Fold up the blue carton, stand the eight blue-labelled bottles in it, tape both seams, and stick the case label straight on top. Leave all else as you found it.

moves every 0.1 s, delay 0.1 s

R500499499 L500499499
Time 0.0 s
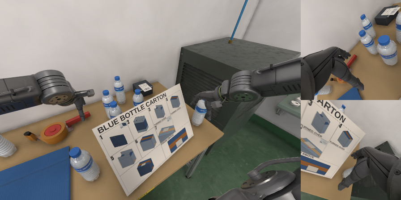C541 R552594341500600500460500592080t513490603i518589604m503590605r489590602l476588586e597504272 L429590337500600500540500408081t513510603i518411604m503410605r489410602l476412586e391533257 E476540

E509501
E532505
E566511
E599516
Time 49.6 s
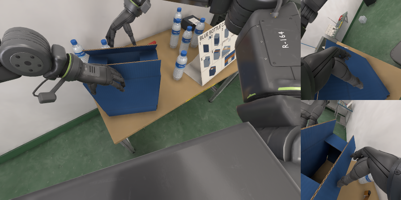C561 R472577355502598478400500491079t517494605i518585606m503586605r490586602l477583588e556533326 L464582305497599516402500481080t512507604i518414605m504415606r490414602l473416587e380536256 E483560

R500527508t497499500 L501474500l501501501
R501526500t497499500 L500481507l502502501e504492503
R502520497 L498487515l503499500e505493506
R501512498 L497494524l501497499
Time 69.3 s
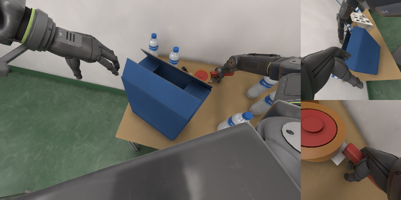C561 R606655375506597475497525597000t509516604i517532589m504524567r493521569l484527573e602564303 L464560303497599515402500481081t512508604i518413605m504413605r490413602l477414587e381525253 E483560

R499451498
R498443497500500500500 L499499498
R496435498501499500500 L499499500500499500500
R491430497503495498500 L500498507500496500500
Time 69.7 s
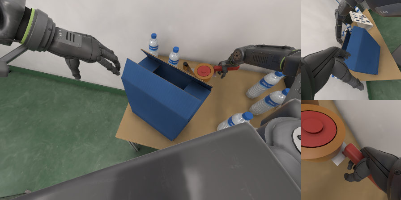C561 R606642375508597475497525597000t509516604i517532589m504524567r493521569l483527573e607556298 L464560302497599515402500481081t512510603i518410604m504410605r489410602l477414587e381526253 E483560

R485427495507491495500 L501497516500492499500
R475424492511485491500 L503496528499487498500
R467421489516480488500 L504494537499483498500
R461419488519476486500 L505493544498480498500
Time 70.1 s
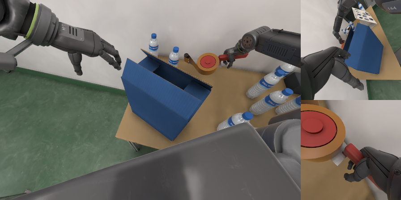C561 R602619375516597482490519598000t509516604i517532589m504524567r493521569l483527573e614551289 L465560307496599514403500474081t512510603i518410604m504410605r490410602l477414587e382525255 E483560

R459419487520475485500 L506493547499479498500e522485523
R459419486520474485500 L506493548499478498500
R460420486520474484500 L506493548499478498500
R460420486520474484500 L505492548499478498500
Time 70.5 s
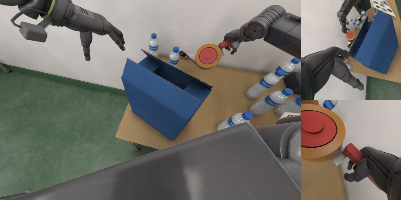C561 R590593372534593511466502594000t509516604i517532589m504524567r493521569l483527573e618550279 L467558322496599510412501453081t512510603i518410604m504410605r490410602l477413586e389521263 E483560

R460421486520474484500 L505492548500478498500
R460421486520474484500 L505492548500478498500e530488522
R461421486520474484500 L506493548500477498500e533488522
R461421486520474484500 L506492548499477498500e535490523
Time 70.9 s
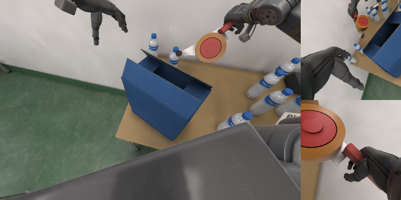C561 R578567369544579543439491579000t509516604i517532589m504524567r493521569l483527573e620549276 L469556339496600507426501433081t512510603i518410604m504410605r490410602l477413586e398517271 E483560

R462422487520474484500 L506492548499478498500e537493523
R462422487520474484500 L505492548499478498500
R462422487521474484500 L505492548500478498500
R462422487521474484500 L505492548500478498500
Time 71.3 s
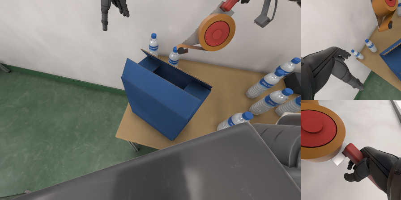C561 R565542367540558571417489555000t509516604i517532589m504524567r493521569l483527573e619547279 L471553355497600503445501416081t512510603i518410604m504410605r490410602l477413586e409514278 E483560

R463423488521474483500e490480517 L505493548500478498500
R464425489520474484500e489476517 L505493546499478498500
R467428489519476485500 L505493544500479498500
R472439490516480487500 L505493537500483499500
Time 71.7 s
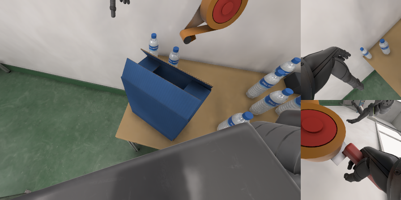C561 R553516364524532592404498527000t509516604i517532589m504524567r493521569l483527573e616541284 L473551371498600500468500405081t512510603i518410604m504410605r490410602l477413586e425515286 E483560

R478451492513484490500 L504495528500486499500e550522517
R486469494508490494500 L502497516
R492483496
L498500501501498500500
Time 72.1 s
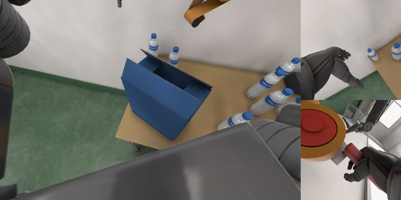C561 R544498362508515599401508507000t509516604i517532589m504524567r493521569l484527573e612534288 L475549382500600499484499401081t512510603i518410604m504410605r490410602l477413586e441521292 E483560

L499499498
hold
hold
hold
